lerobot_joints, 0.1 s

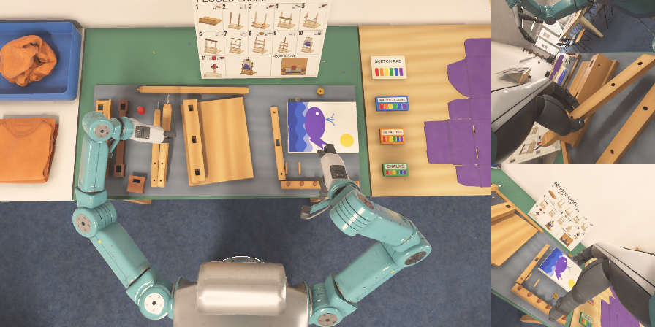R joints 156 37 -67 91 93 -115 55, 532 -196 298, 0 0 -100, 100 0 0, 96, tips 15 -12 123, 21 106 124, 4 106 125. L joints 117 46 -58 65 118 -93 -73, 669 267 106, 27 -18 -95, 12 98 -15, 17, tips 15 -31 124, 24 -63 125, 6 -64 125. Torso joints 31. Base. Camera 400 1 1154, 18 0 -98, 3 -100 0
{"right_j1.pos": 156.0, "right_j2.pos": 37.0, "right_j3.pos": -66.6, "right_j4.pos": 90.8, "right_j5.pos": 93.0, "right_j6.pos": -115.1, "right_j7.pos": 55.0, "right_grip.pos": 100, "right_thumb_x.pos": 15.0, "right_thumb_y.pos": -11.9, "right_thumb_z.pos": 123.1, "right_index_x.pos": 21.2, "right_index_y.pos": 105.6, "right_index_z.pos": 124.3, "right_middle_x.pos": 4.0, "right_middle_y.pos": 106.1, "right_middle_z.pos": 125.3, "left_j1.pos": 117.5, "left_j2.pos": 46.4, "left_j3.pos": -57.9, "left_j4.pos": 65.5, "left_j5.pos": 117.9, "left_j6.pos": -92.6, "left_j7.pos": -73.2, "left_grip.pos": 18, "left_thumb_x.pos": 15.2, "left_thumb_y.pos": -31.3, "left_thumb_z.pos": 124.0, "left_index_x.pos": 23.9, "left_index_y.pos": -63.2, "left_index_z.pos": 125.3, "left_middle_x.pos": 6.4, "left_middle_y.pos": -63.6, "left_middle_z.pos": 125.0, "t1.pos": 30.7, "forward.pos": 0.0, "left.pos": 0.0, "turn_left.pos": 0.0}

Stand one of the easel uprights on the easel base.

{"right_j1.pos": 156.0, "right_j2.pos": 37.0, "right_j3.pos": -66.6, "right_j4.pos": 90.8, "right_j5.pos": 93.0, "right_j6.pos": -115.1, "right_j7.pos": 55.0, "right_grip.pos": 100, "right_thumb_x.pos": 15.0, "right_thumb_y.pos": -11.9, "right_thumb_z.pos": 123.1, "right_index_x.pos": 21.2, "right_index_y.pos": 105.6, "right_index_z.pos": 124.3, "right_middle_x.pos": 4.0, "right_middle_y.pos": 106.1, "right_middle_z.pos": 125.3, "left_j1.pos": 116.2, "left_j2.pos": 48.6, "left_j3.pos": -53.4, "left_j4.pos": 69.7, "left_j5.pos": 121.3, "left_j6.pos": -91.0, "left_j7.pos": -77.0, "left_grip.pos": 3, "left_thumb_x.pos": 16.2, "left_thumb_y.pos": -45.1, "left_thumb_z.pos": 119.7, "left_index_x.pos": 22.7, "left_index_y.pos": -55.7, "left_index_z.pos": 123.1, "left_middle_x.pos": 6.0, "left_middle_y.pos": -57.0, "left_middle_z.pos": 122.7, "t1.pos": 30.5, "forward.pos": 0.0, "left.pos": 0.0, "turn_left.pos": 0.0}
